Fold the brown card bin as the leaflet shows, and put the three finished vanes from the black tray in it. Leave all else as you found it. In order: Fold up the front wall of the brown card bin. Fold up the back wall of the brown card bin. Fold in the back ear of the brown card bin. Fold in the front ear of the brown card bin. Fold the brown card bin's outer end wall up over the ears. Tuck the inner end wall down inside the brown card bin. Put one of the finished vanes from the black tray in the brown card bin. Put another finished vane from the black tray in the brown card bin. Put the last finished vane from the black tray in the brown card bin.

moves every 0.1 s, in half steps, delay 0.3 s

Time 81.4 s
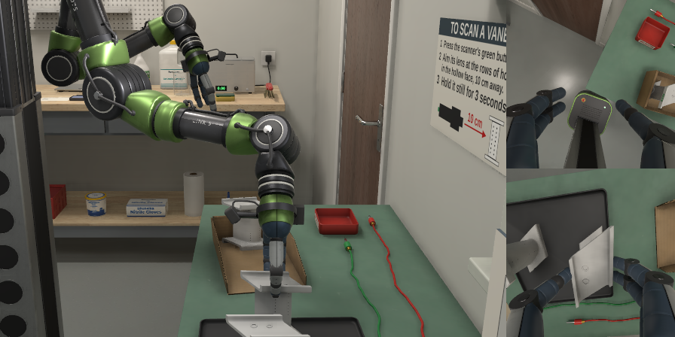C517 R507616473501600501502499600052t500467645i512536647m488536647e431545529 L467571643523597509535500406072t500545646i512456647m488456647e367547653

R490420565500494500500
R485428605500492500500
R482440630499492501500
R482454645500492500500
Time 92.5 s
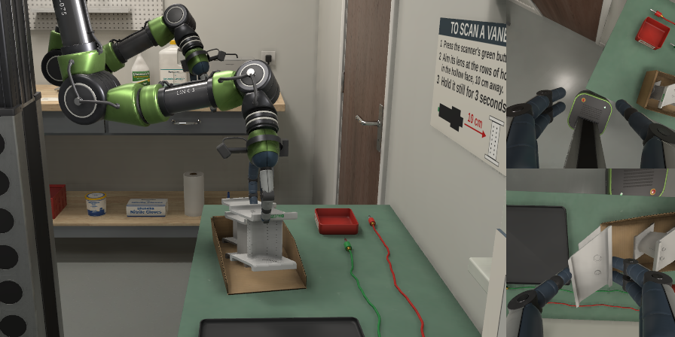C517 R502597509500600499486501599052t500466645i512535647m488535647e415550542 L467571643523597509535500406072t500545646i512456647m488456647e367547653

hold
hold
hold
hold
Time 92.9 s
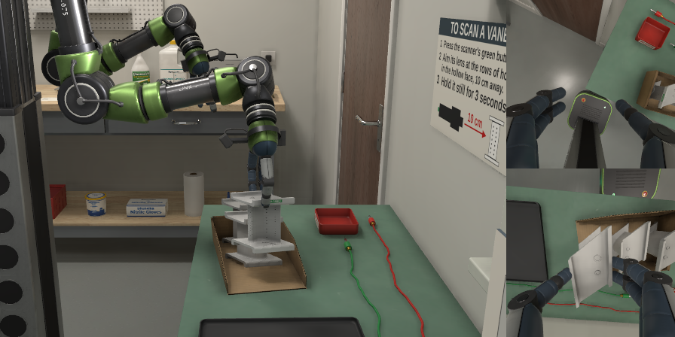C517 R503597527500600499482501598052t500466645i512535647m488535647e413550544 L467571643523597509535500406072t500545646i512456647m488456647e367547653

hold
R501520499
R501546496500498500500
R501570496
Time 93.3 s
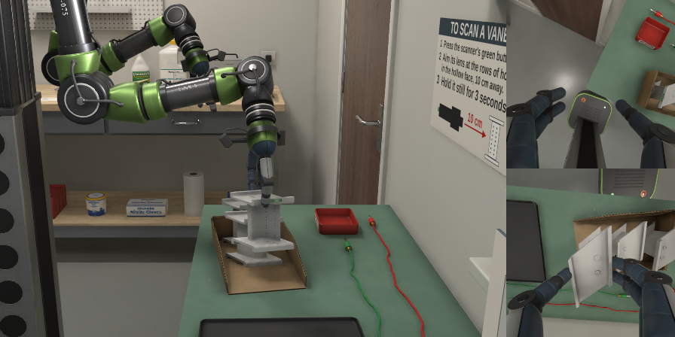C517 R502597529501600500482500598052t500466645i512535647m488535647e413550544 L467571643523597509535500406072t500545646i512456647m488456647e367547653

R500574497
R499564499
R497548500
R497532500
